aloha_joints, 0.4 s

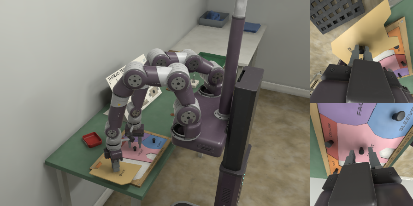R joints -44 57 12 93 0 19 111, 359 100 49, 0 0 -100, -92 -39 0, 42. L joints 26 17 57 91 0 15 20, 341 325 88, 0 0 -100, 72 -69 0, 17. Torso joints 802. Base. Camera -264 1251 1122, 35 -78 -53, -91 -41 1
[0.449, 0.303, 0.996, 1.592, 0.004, 0.254, 0.350, 0.18, -0.768, 0.989, 0.208, 1.618, -0.004, 0.325, 1.940, 0.45, 0.802, 0.000, 0.000, 0.000]

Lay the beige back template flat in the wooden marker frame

[0.409, 0.274, 1.010, 1.626, 0.017, 0.227, 0.369, 0.01, -0.657, 0.793, 0.265, 1.831, -0.001, 0.251, 1.654, 0.45, 0.802, 0.000, 0.000, 0.000]
